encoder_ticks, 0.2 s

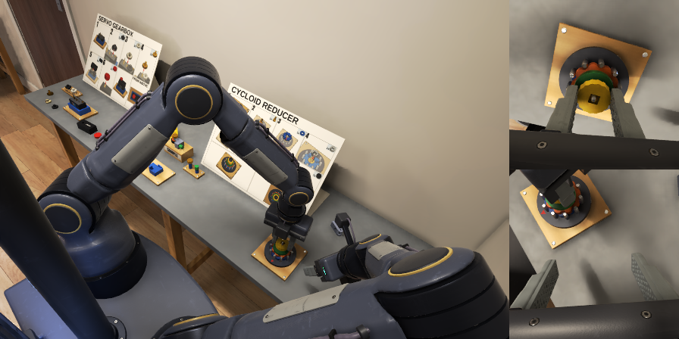R joints 28 29 18 116 1 29 -85, 433 -194 103, 16 45 -88, 94 -35 -1, 79. L joints -42 59 -11 90 -10 44 61, 431 -71 63, 0 0 -100, 30 -95 0, 34. Torso joints 530. Base. Camera -13 -326 809, 54 47 -70, 71 -70 8
2364,2375,2250,3362,2054,2380,1087,79,1566,2717,1925,3077,1930,2544,2746,34,530,0,0,2048

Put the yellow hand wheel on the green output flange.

2364,2375,2250,3362,2054,2380,1087,79,1566,2718,1925,3077,1930,2543,2746,0,530,0,0,2048
